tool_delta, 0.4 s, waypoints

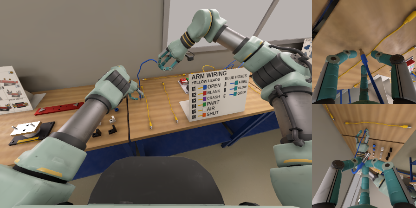R 29 252 515, -61 77 21, -33 0 -94, 7, tips 0 -15 146, 6 8 142, -5 8 142. L -126 529 591, 39 91 16, -4 -16 99, 41, tips 0 28 146, 24 -14 147, -25 -14 147. Base. Head 0 46. Camera 576, 0 72 69, 100 0 0

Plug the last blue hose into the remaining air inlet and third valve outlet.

R500500500500500500499t500523487i483485485m517485485 L500501510499500500475t500488498i486508496m513507497 B500500500
